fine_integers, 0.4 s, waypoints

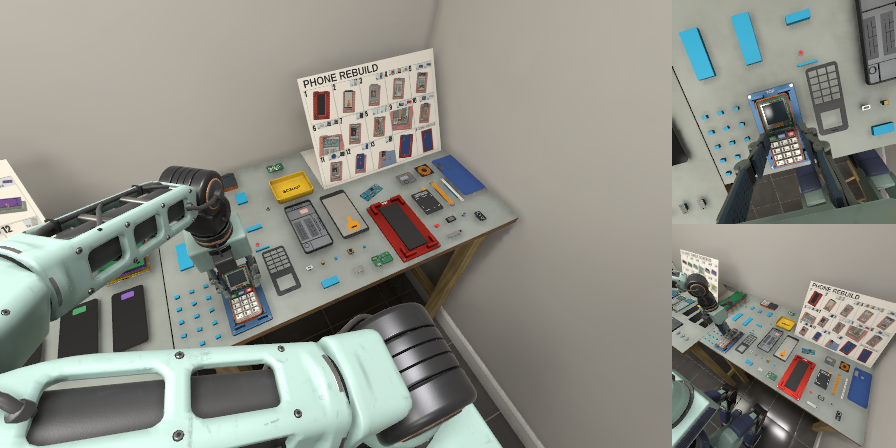R 359 145 60, 0 0 -100, -2 -100 0, 49. Base. Camera -13 101 660, 55 -28 -78, -45 -89 0
35935,14466,5960,-31404,318,-41,4948,0,0,0

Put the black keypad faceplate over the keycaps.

36523,9656,5856,-31400,314,-41,6078,-9,8,0
